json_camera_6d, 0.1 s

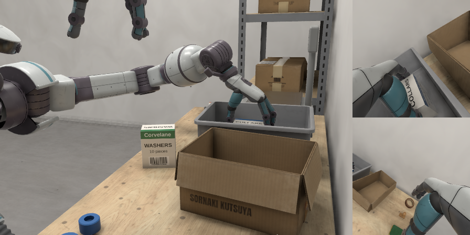R -130 -164 631, 3 96 29, 93 8 -35, 119, tips 21 -13 152, 30 130 154, 6 130 155. L 235 27 1116, 2 96 29, -94 -8 33, 94, tips 21 -3 153, 30 -118 155, 6 -118 155. Camera 484, -3 -96 -29
{"right": {"position": [-0.130, -0.164, 0.631], "rotation": [0.360, -0.281, 0.890, 0.932, 0.076, -0.353], "gripper": 0.119, "thumb": [0.021, -0.013, 0.152], "index": [0.030, 0.130, 0.154], "middle": [0.006, 0.130, 0.155]}, "left": {"position": [0.235, 0.027, 1.116], "rotation": [-0.342, 0.283, -0.896, -0.940, -0.082, 0.332], "gripper": 0.094, "thumb": [0.021, -0.003, 0.153], "index": [0.030, -0.118, 0.155], "middle": [0.006, -0.118, 0.155]}}

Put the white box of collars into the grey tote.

{"right": {"position": [-0.130, -0.163, 0.631], "rotation": [0.360, -0.281, 0.890, 0.933, 0.075, -0.353], "gripper": 0.119, "thumb": [0.021, -0.013, 0.152], "index": [0.030, 0.130, 0.154], "middle": [0.006, 0.130, 0.155]}, "left": {"position": [0.235, 0.034, 1.118], "rotation": [-0.342, 0.283, -0.896, -0.939, -0.081, 0.333], "gripper": 0.080, "thumb": [0.022, -0.019, 0.154], "index": [0.030, -0.113, 0.157], "middle": [0.006, -0.110, 0.155]}}
